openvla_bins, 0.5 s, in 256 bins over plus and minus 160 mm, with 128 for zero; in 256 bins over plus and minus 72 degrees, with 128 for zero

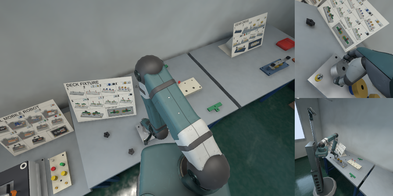R -6 203 918, 0 53 85, -52 -72 45, 56, tips 15 10 125, 24 81 125, 6 82 125. Base. Head 2 58. Camera 947, 0 -53 -85

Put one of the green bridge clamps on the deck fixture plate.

128 123 119 128 128 128 166 129 128 128 128 129 128 128 128 128 128 128 128 128 128
